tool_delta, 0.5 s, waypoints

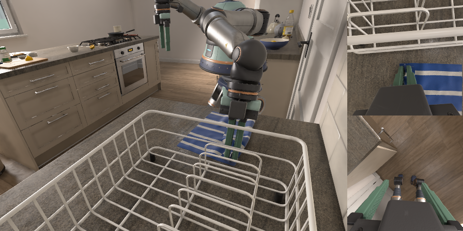R -46 143 953, 0 100 0, -30 0 95, 80. L 121 311 369, -15 95 -26, -89 -2 45, 6. Camera 1236, -3 47 88, 100 5 0

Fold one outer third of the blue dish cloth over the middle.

R500499500500500500500 L498504506500499500513
